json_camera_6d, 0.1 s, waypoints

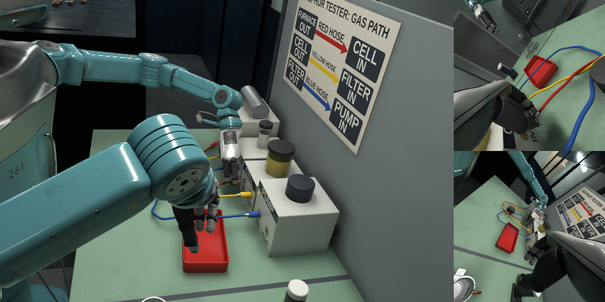R -42 126 572, 4 88 48, 24 -48 85, 30, tips 15 24 124, 21 69 125, 4 69 125. L 9 79 1038, 6 89 45, -10 -44 89, 7, tips 17 -34 125, 21 -56 126, 4 -55 126. Base. Camera 656, 11 -85 -51
{"right": {"position": [-0.042, 0.126, 0.572], "rotation": [-0.971, -0.081, 0.226, 0.237, -0.477, 0.846], "gripper": 0.030, "thumb": [0.015, 0.024, 0.124], "index": [0.021, 0.069, 0.125], "middle": [0.004, 0.069, 0.125]}, "left": {"position": [0.009, 0.079, 1.038], "rotation": [-0.993, 0.100, -0.058, -0.096, -0.445, 0.891], "gripper": 0.007, "thumb": [0.017, -0.034, 0.125], "index": [0.021, -0.056, 0.126], "middle": [0.004, -0.055, 0.126]}, "base": [0.000, 0.000, 0.000]}

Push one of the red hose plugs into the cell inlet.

{"right": {"position": [-0.042, 0.126, 0.572], "rotation": [-0.971, -0.083, 0.224, 0.236, -0.475, 0.847], "gripper": 0.031, "thumb": [0.015, 0.024, 0.125], "index": [0.021, 0.070, 0.125], "middle": [0.004, 0.070, 0.125]}, "left": {"position": [0.013, 0.078, 1.040], "rotation": [-0.994, 0.093, -0.053, -0.089, -0.449, 0.889], "gripper": 0.000, "thumb": [0.016, -0.048, 0.121], "index": [0.020, -0.046, 0.123], "middle": [0.004, -0.051, 0.124]}, "base": [0.000, 0.000, 0.000]}
